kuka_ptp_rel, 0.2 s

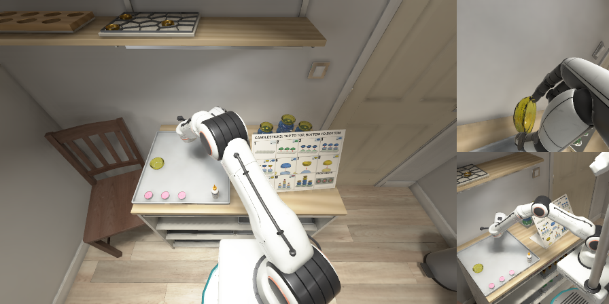R joints -31 58 75 -108 74 119, 828 199 115, 49 -27 -83, 55 -64 54, 45, tips 21 21 177, 21 111 178, 9 63 89, -15 61 79, -31 59 72. Torso joints 586. Base. Head 0 50. Camera 19 158 828, 64 0 -77, 0 -100 0

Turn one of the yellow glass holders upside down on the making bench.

PTP_REL {A1 -0.02, A2 1.34, A3 -1.65, A4 0.92, A5 3.75, A6 4.47}
GRIP(30.4)
